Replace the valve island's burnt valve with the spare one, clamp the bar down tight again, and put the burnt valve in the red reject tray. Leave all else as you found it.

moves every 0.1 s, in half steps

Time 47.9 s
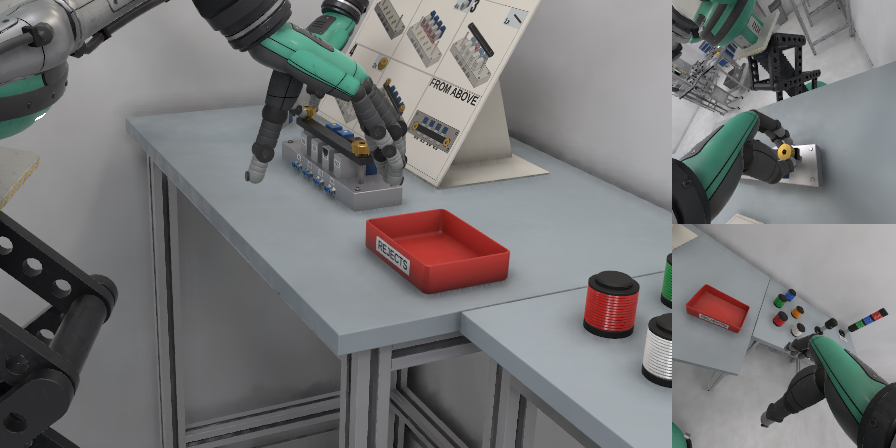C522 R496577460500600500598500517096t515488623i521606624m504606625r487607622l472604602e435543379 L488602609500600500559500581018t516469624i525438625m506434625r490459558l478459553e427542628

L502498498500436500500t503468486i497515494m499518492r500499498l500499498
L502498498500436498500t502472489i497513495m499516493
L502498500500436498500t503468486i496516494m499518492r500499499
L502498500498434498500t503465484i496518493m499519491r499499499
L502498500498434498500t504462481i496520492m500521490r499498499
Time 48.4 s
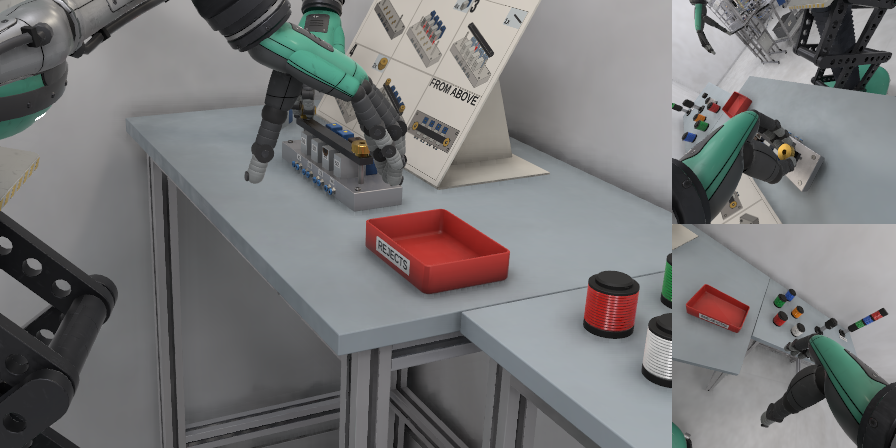C522 R496577460500600500598500517096t515488623i521606624m504606625r487607622l472604602e435543379 L488602609499600500504500600018t516469624i524438625m505435625r490458556l478458551e414541631

L502498500500436498500
L504498501500436498500t503462481e440496503
L502498500500436498500
L502496500500434498500
L502496500500434500500e442496495
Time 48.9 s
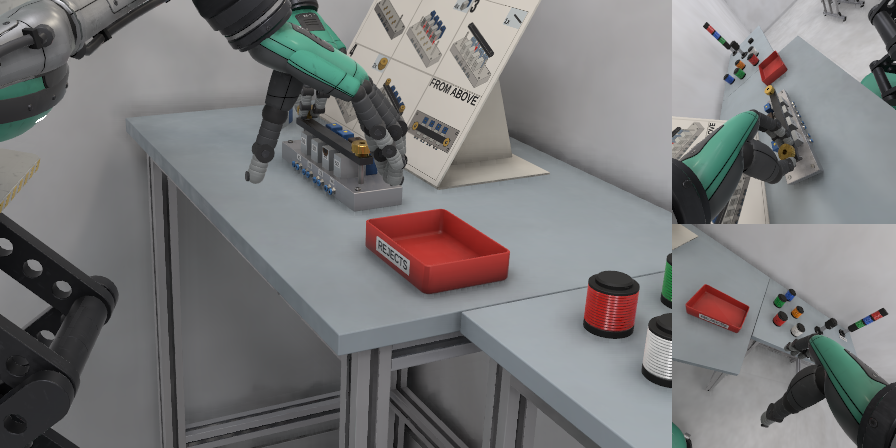C522 R496577460500600500598500517096t515488623i521606624m504606625r487607622l472604602e435544379 L488602609499600500448500585018t516469624i525438625m508434625r490457556l478458551e399539630

L503498503500436498500
L503498503502436498500
L502496502502436498500
L503496503500434498500
L503496503500434498500
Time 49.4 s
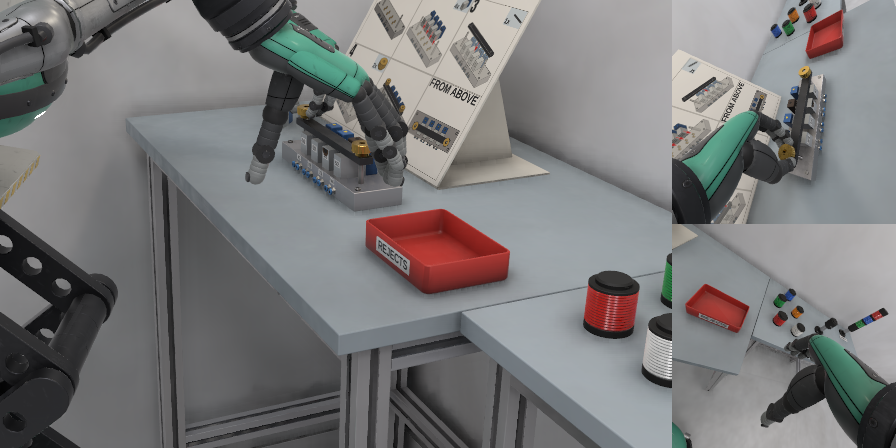C522 R496577460500600500598500517096t515488623i521606624m504606625r487607622l472604602e435543379 L488602608500600499409500542018t515470624i525438625m508434625r490457556l478458551e387537628

L501496504502436498500
L501496504502436498500e487490493
L501498504502436500500
L501496504502434500500
L501496504502434500500
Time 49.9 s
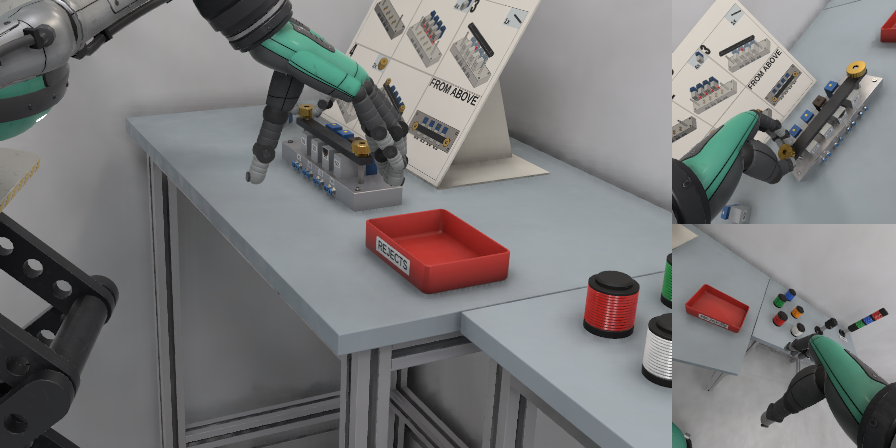C522 R496577460500600500598500517096t515488623i521606624m504606625r487607622l472604602e435544379 L489602608500600499401500485018t515470624i525438625m508434625r490457556l478458551e384534627

L501496504502434498500t506461481i496519492
L501496504502434500500
L501496504502434500500e543518512
L501496504502434500500
L499496504502434500500
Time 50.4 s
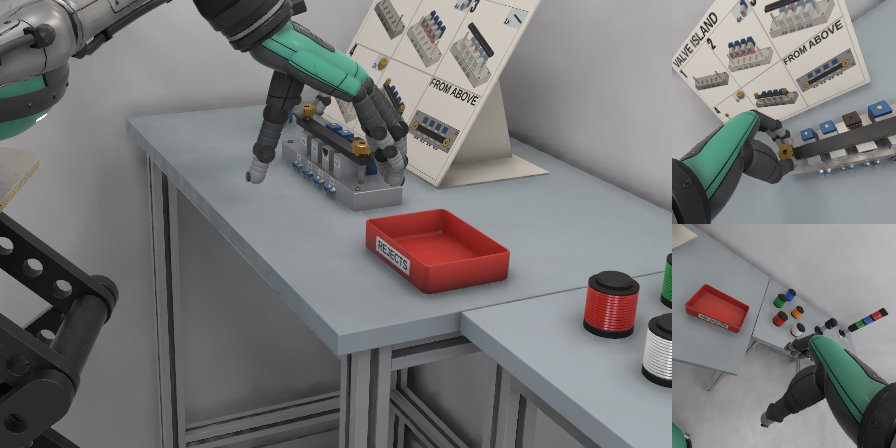C522 R496577460500600500598500517096t515488623i521606624m504606625r487607622l472604602e435543379 L489602608500600500426500433018t517470624i526439625m508435625r490457556l478458551e393537630

L499496504502434500500
L499496504502434500500
L499496504502436500500
L499494504502436502500
L499494504500434502500
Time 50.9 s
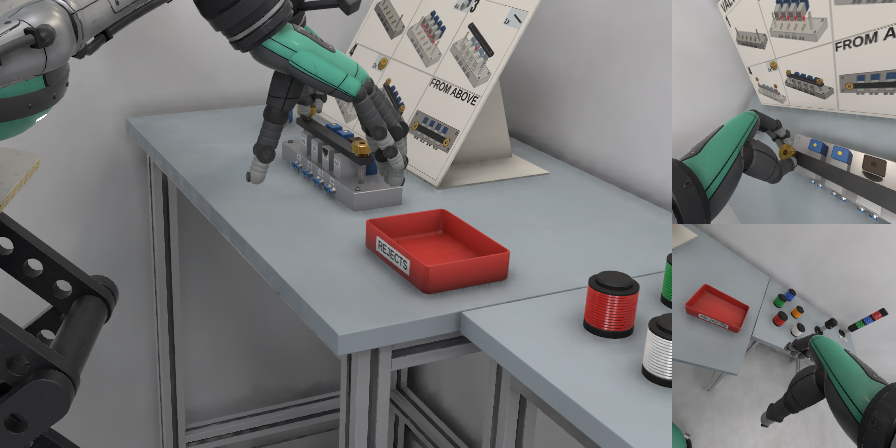C522 R496577460500600500598500517096t515488623i521606624m504606625r487607622l472604602e435543379 L489602608500600500476500403018t517470624i526439625m508435625r490457556l478458551e410541631

L499494504500434500500
L499494504502434500500
L498494502502446502500
L498494502500472502500
hold
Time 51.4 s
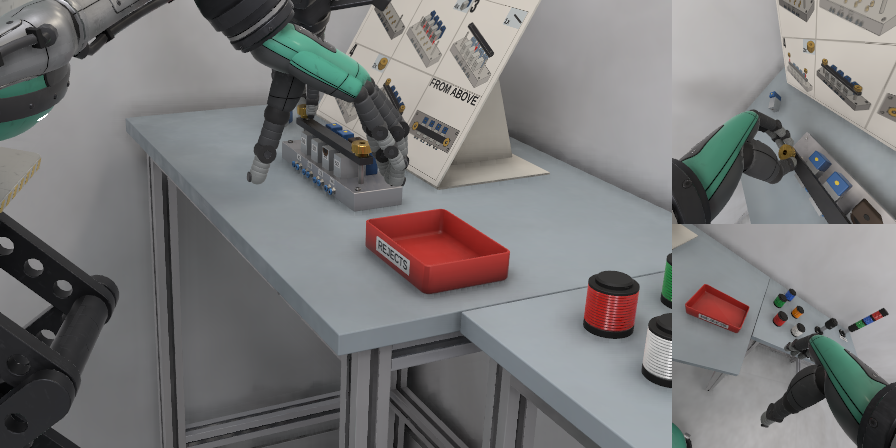C522 R496577460500600500598500517096t515488623i521606624m504606625r487607622l472604602e435543379 L489602609500600500517500402018t517470624i526439625m508435625r490457556l478458551e423544629

hold
L498494502502500500500t503467486i496514495m497517493
Lt501487496i498505498m499507498
Lt500501500i500499500m501500500
Lt500501500m501499500
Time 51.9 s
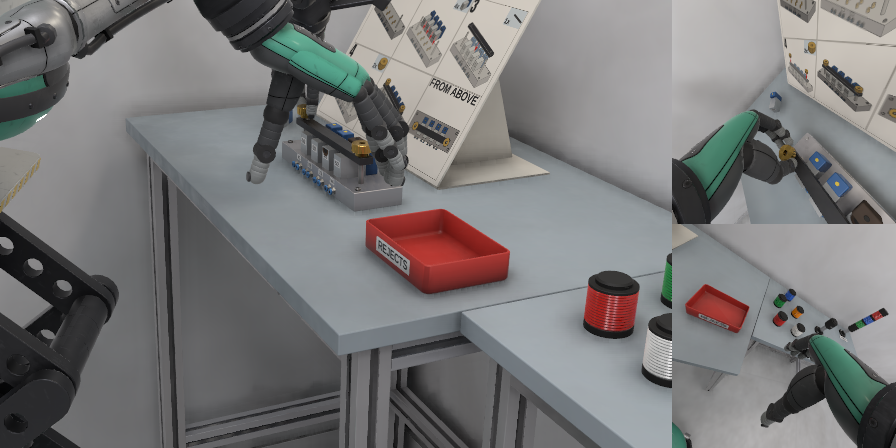C522 R496577460500600500598500517096t515488623i521606624m504606625r487607622l472604602e435543379 L489601609500600501518501402022t517473625i525438625m508434626r490457556l478458551e423544629

Lt500501500i501499500m501498500
Lt500500499i500498500m500497500
L498500500t500504499i500494499m500495499r500501501l500500501
Lt499506499i499492500m499494499r500502504l500502504
Lt498506500m499497500r500501503l500501503
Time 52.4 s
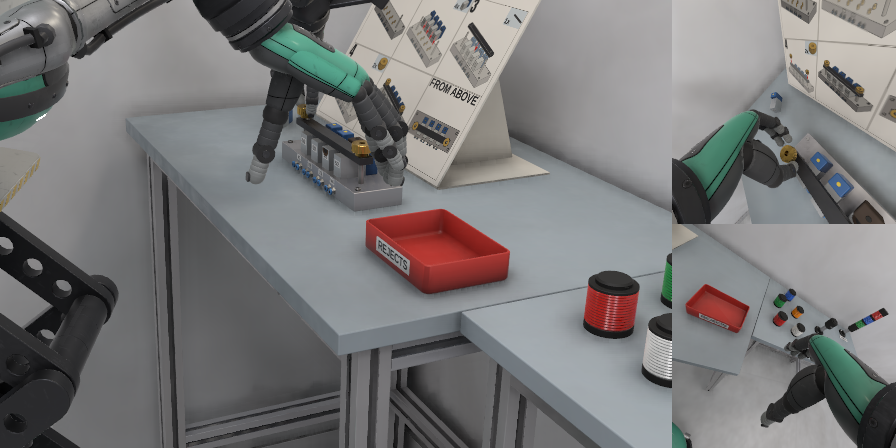C522 R496577460500600500598500517096t515488623i521606624m504606625r487607622l472604602e435543379 L489601609500600501518501402033t517478624i525431625m508428625r490458558l478459553e423543629

Lt498502500i499496500m499499500r500502506l501502505
L500500500500504500500i499499500r500500504l501500503
L500500500498534500500r500500504l500500503
L498500500498568500500t500499500m499500500r500500502l500500502
L496500499500588500500r500500502
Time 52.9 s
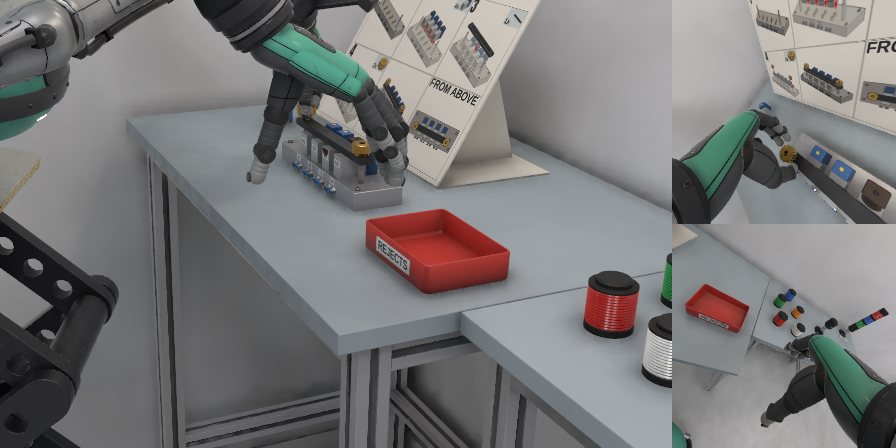C522 R496577460500600500598500517096t515488623i521606624m504606625r487607622l472604602e435544379 L489601609500600500486500401035t515479624i524429625m506428625r490459564l478460558e417542630

L498498500500592500500r500500502l501500501
L500498500500594500500r500500502l501500501e401480503
L500498500500594500500
L498498500498594498500r500501501
L496500499498594498500l500501501e416484483
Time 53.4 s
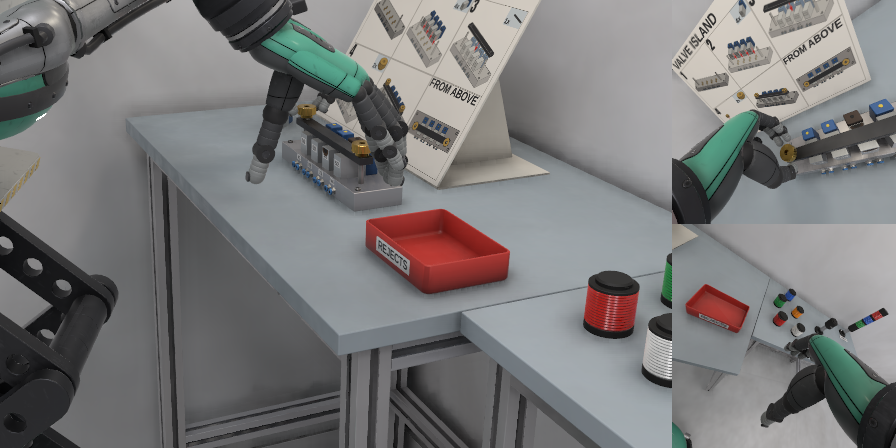C522 R496577460500600500598500517096t515488623i521606624m504606625r487607622l472604602e435543379 L489601609499600500417499445035t515478624i524429625m506428625r490459566l479460559e393537630

L498500500498592498500
L500500502498590500500
L500500502498586500500
L502498502498580498500
L502498502498578498500
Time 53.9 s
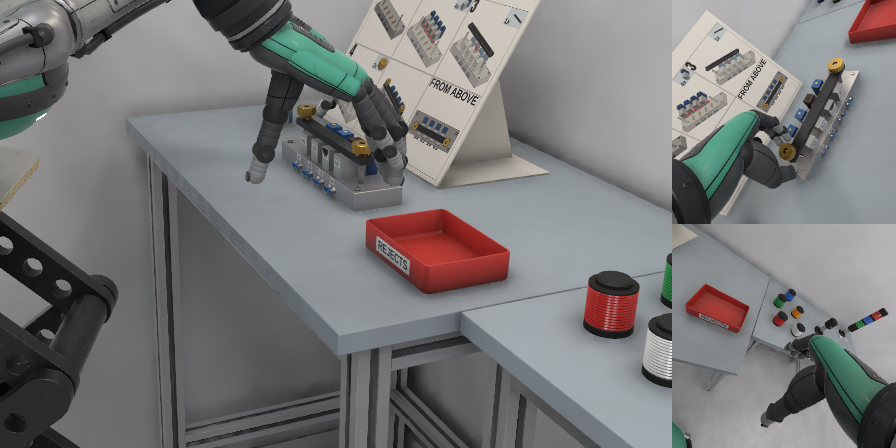C522 R496577460500600500598500517096t515488623i521606624m504606625r487607622l472604602e435543379 L488602609499600501402499519035t515478624i524429625m506428625r490460566l478461560e384533627

L502498502498580498500
L502498502498582500500
L502498500498586500500
L502498500498592500500
L502500500498594500500
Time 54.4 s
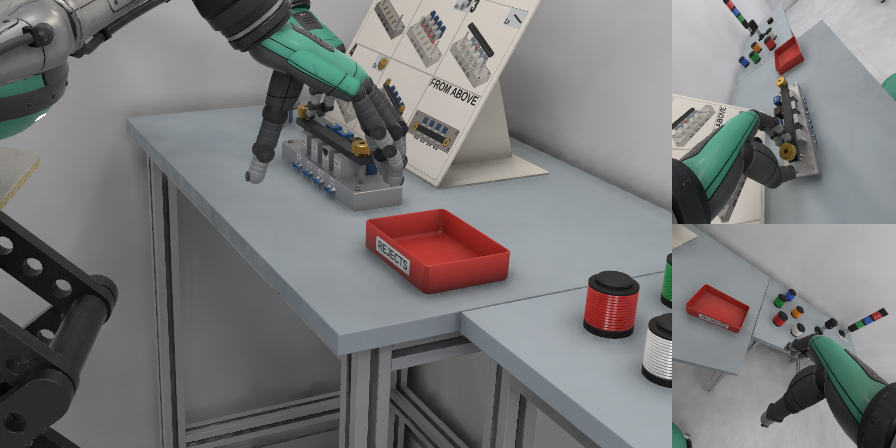C522 R496577460500600500598500517096t515488623i521606624m504606625r487607622l472604602e435543379 L488602609500600500443500582035t515478624i524429625m506428625r490460566l478461560e394537630

L502500500500594500500
L502500500500592500500
L500500500500592502500
L500500500502594502500
L500500500502594500500
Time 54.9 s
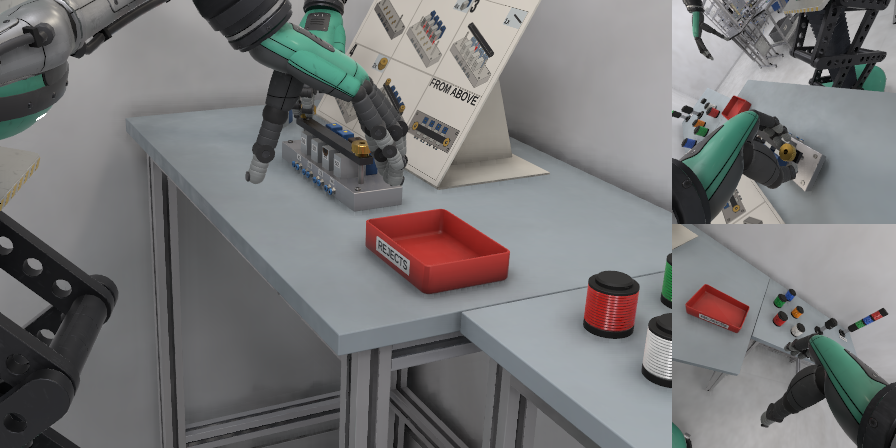C522 R496577460500600500598500517096t515488623i521606624m504606625r487607622l472604602e435543379 L489602609501600499523500597035t515478624i524429625m506428625r490460566l478461560e415541630

L500500502502594500500
L502500502502594502500e569504483
L502500500503594503500
L502500500504594501500
L500502500502592500500
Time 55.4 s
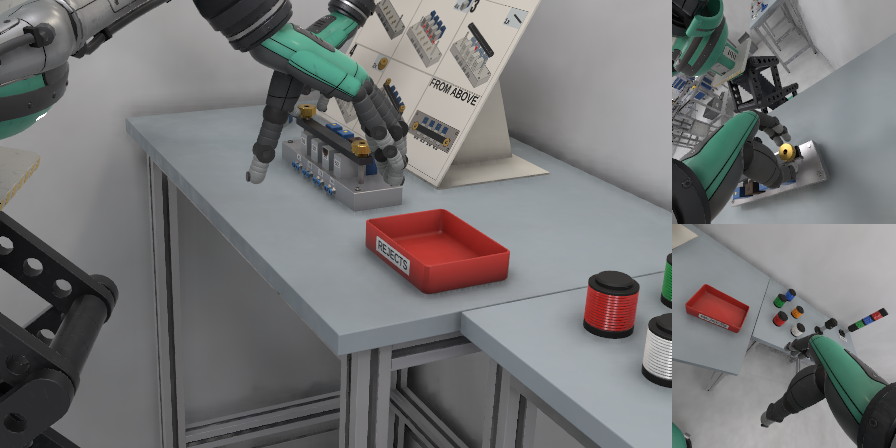C522 R496577460500600500598500517096t515488623i521606624m504606625r487607622l472604602e435543379 L489602609500600499588500547035t515478624i524429625m506428625r490460566l478461560e431543627

L500500502502584500500e531490489
L500500502504552501500
L500498502504520501500
L500500500
L500500500t500498500i500502500m500503500
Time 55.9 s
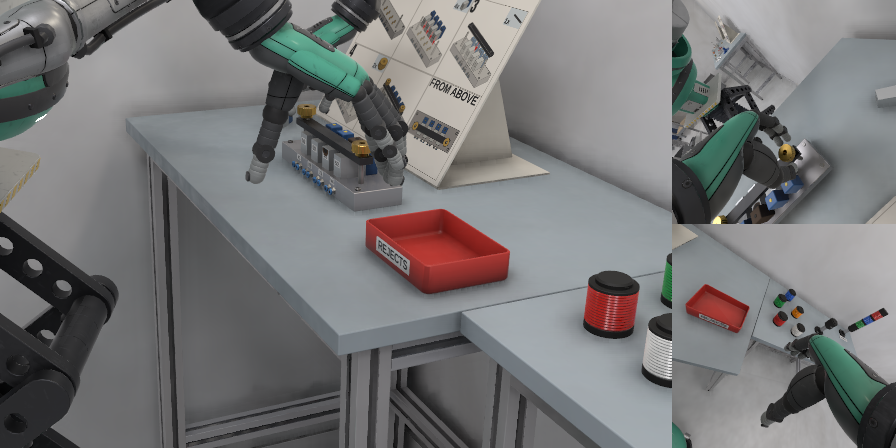C522 R496577460500600500598500517096t515488623i521606624m504606625r487607622l472604602e435544379 L489602609500600500598500517035t515478624i524429625m506428625r490460566l478461560e435542625

Lt500496500i500504500m500505500
hold
Lt500497500i500504500m500505500
Lt500497500i500504500m500505500
Lt500497500i500504500m501500500
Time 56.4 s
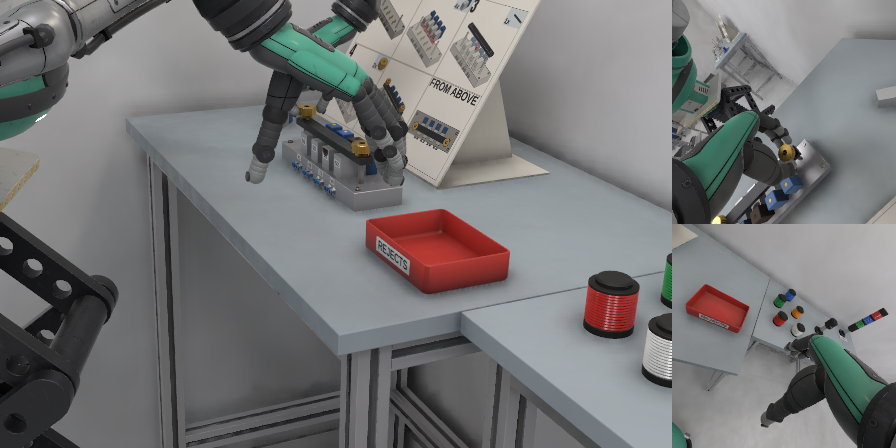C522 R496577460500600500598500517096t515488623i521606624m504606625r487607622l472604602e435544379 L489602609500600500598500518024t515473624i524435625m506434626r490460566l478461560e435542625

Lt500497500i500504500
Lt500501500i499504500
Lt500493498i499503499m499506498
Lt502478493i498510496m499513495r500500497l501499498
L500500500500494500500t502477492i498510496
L500500500500472500500t502475491i498512496m499513495r500500497l501499497
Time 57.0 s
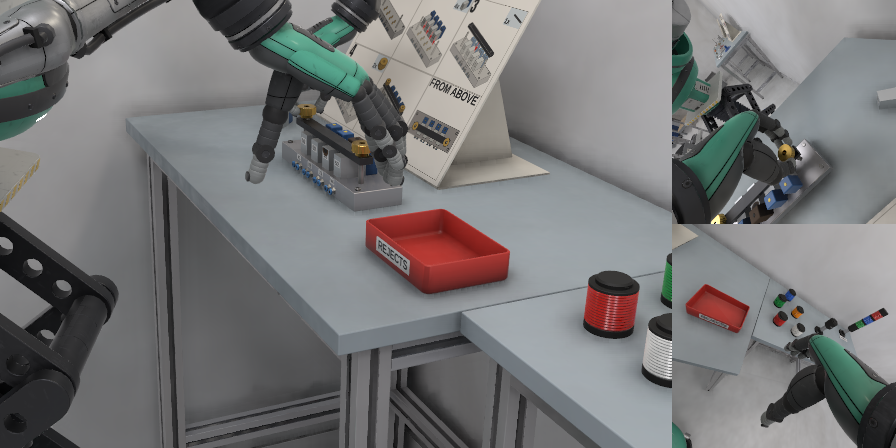C522 R496577460500600500598500517096t515488623i521606624m504606625r487607622l472604602e435544379 L489602610500600500598500521020t516470623i524437625m506435625r490460564l479460558e435542625

L500498500500448500500t502474490i498512496m499514495r500500497l501500497
L500498500500436500500i498513496r500500497
L500498498500436498500r500500497l500500498
L500500498498436498500m500514494r500500497l500500498
L500500498498436498500t502473490i497514495m500516493l500500498
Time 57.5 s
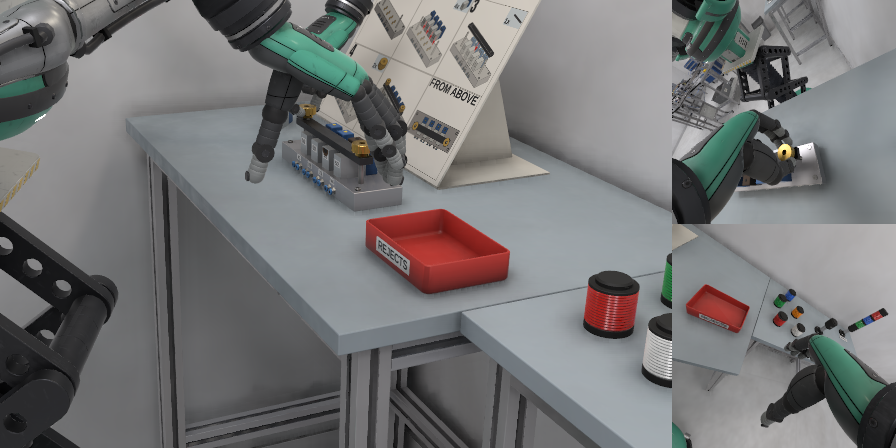C522 R496577460500600500598500517096t515488623i521606624m504606625r487607622l472604602e435544379 L488602610500600500571500570019t516470623i524438625m506434625r490460560l479460554e429542627

L500498498500434500500t502470487i497516494m500517492r500499497l500499498
L502500498500434500500t503466484i497518493m500519491l500499498
L502500500500436498500t503464483m499520491
L502498500500436498500r500499499l500499498
L502498500500436498500
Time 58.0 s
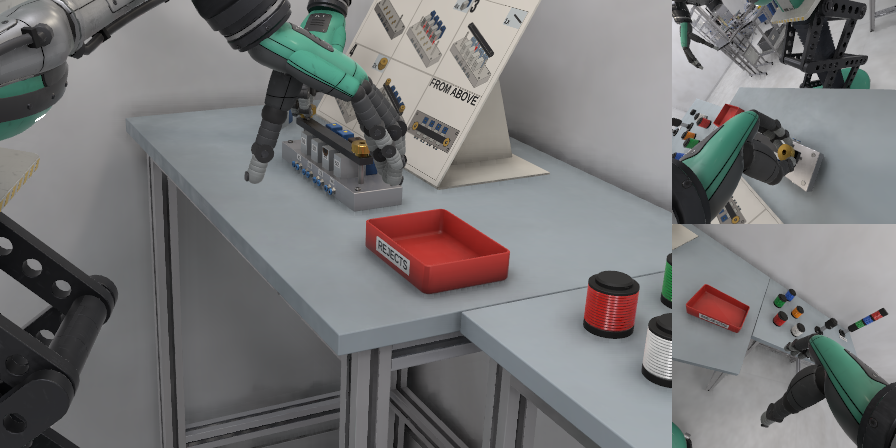C522 R496577460500600500598500517096t515488623i521606624m504606625r487607622l472604602e435544379 L488602609499600500520500598018t516469623i524438625m505435625r490459557l478459551e417542630

L502498498498434498500
L504498499500434498500m501520490r500499499
L504498501500436498500
L504498501500436498500e440498501
L504498501500434498500
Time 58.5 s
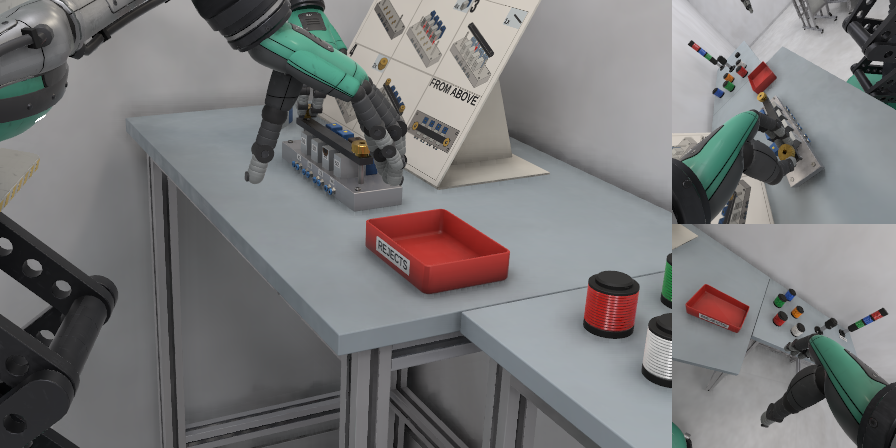C522 R496577460500600500598500517096t515488623i521606624m504606625r487607622l472604602e435544379 L488602609499600500462500592018t517469623i525438625m507435625r490458556l478459551e403540631

L503498503500434498500
L502498502500436498500
L503498503502436498500e453494492
L503498503502436498500
L503498503500434498500
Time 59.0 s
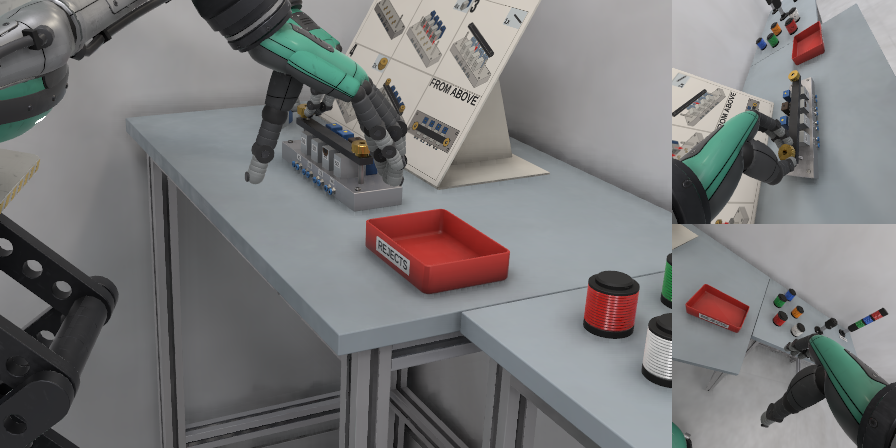C522 R496577460500600500598500517096t515488623i521606624m504606625r487607622l472604602e435544379 L488602608500600500417500556018t517469624i525438625m507435625r490458556l478459551e389538629

L503498505500434498500
L503498505502436498500e477486493
L503498505502436498500
L501498504502434498500
L501500504502434500500
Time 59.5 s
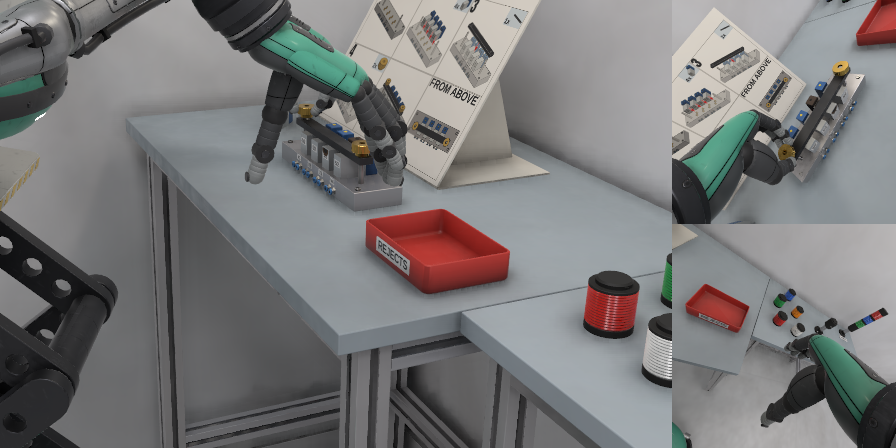C522 R496577460500600500598500517096t515488623i521606624m504606625r487607622l472604602e435543379 L489602608500600499400500500018t516469624i525438625m507435625r490458556l478459551e384534627

L501498504502434500500e505508503
L501498504502434500500
L501498506502434500500
L501498506502436500500
L499498506502436500500t501464483m498520491r499499500
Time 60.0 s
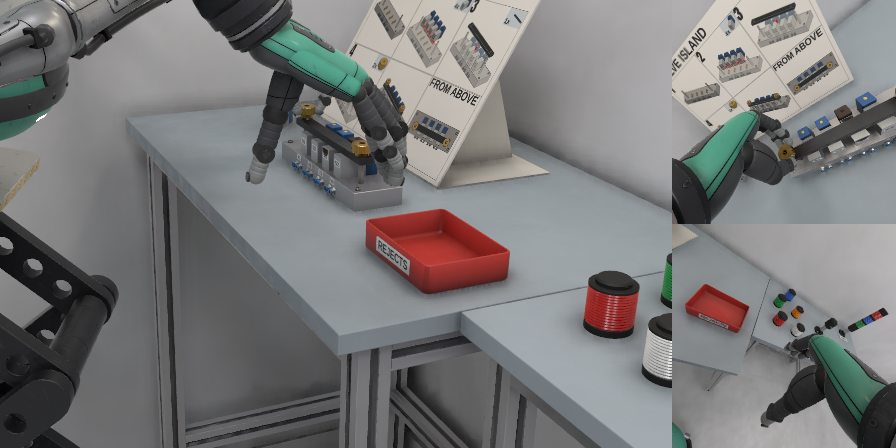C522 R496577460500600500598500517096t515488623i521606624m504606625r487607622l472604602e435543379 L489602608500600499416500445018t516470624i524438625m507435625r490458556l478459551e389537629

L499498506502434500500
L499498506502434500500
L499498506502434502500
L499498506502434502500
L499498504502434502500
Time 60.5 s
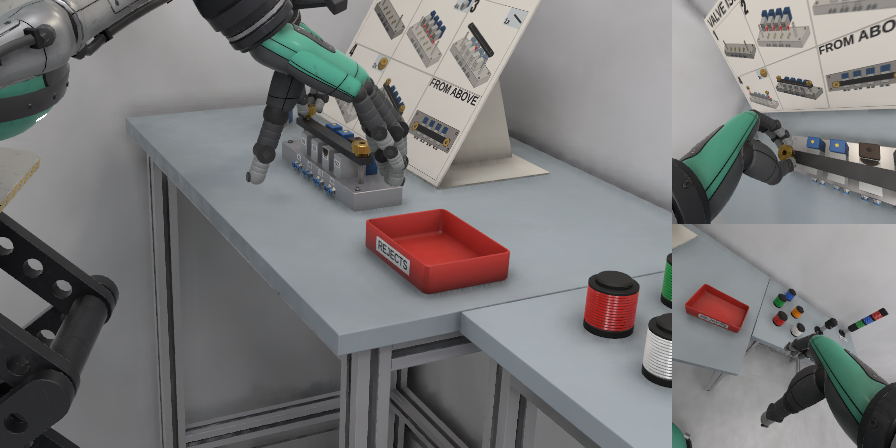C522 R496577460500600500598500517096t515488623i521606624m504606625r487607622l472604602e435543379 L489602608501600499461500408018t516470624i524439625m507435625r490457556l478459551e405540631

L497498503502434502500
L497498503502434502500
L497500503502434502500
L497500503502440502500
L497500503502464502500
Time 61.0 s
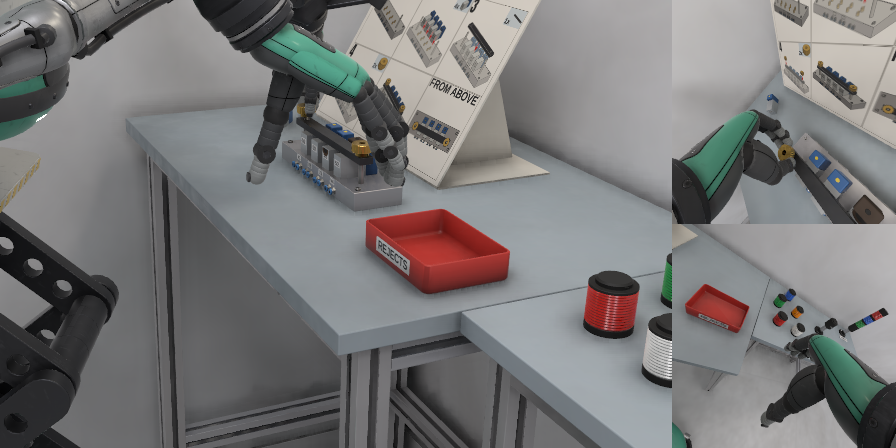C522 R496577460500600500598500517096t515488623i521606624m504606625r487607622l472604602e435543379 L490601609501600500516500401018t515470623i524439625m507435625r490457556l478459551e421543629

hold
L496500501
L496500501500500502500
hold
hold
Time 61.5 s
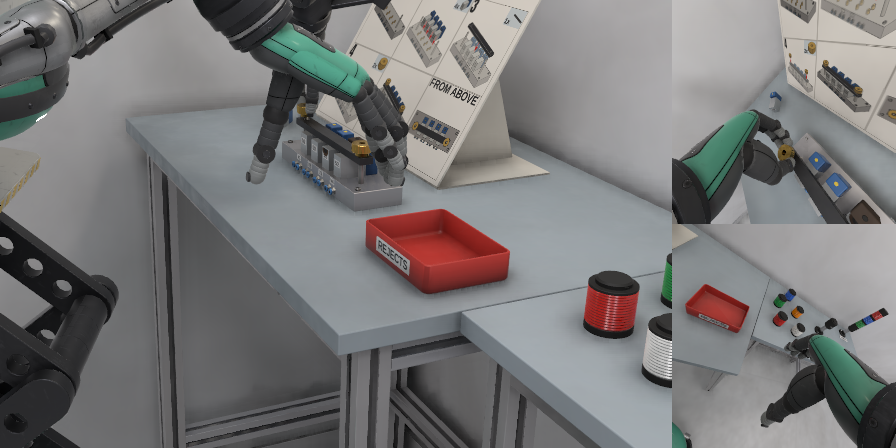C522 R496577460500600500598500517096t515488623i521606624m504606625r487607622l472604602e435543379 L490601609501600500518500402018t515470623i524439625m507434625r490457556l478459551e423544629

L496498501
L498496502
L498494502
hold
L498496502
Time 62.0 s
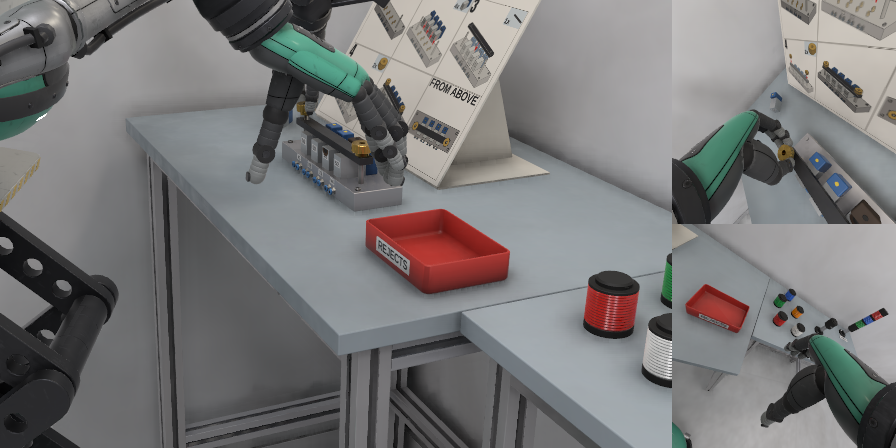C522 R496577460500600500598500517096t515488623i521606624m504606625r487607622l472604602e435543379 L490601609500600500518500402018t514469623i524439625m507434625r490457556l478459551e423543629

hold
Lt505464483m498521489
hold
hold
L498492500
L496486499
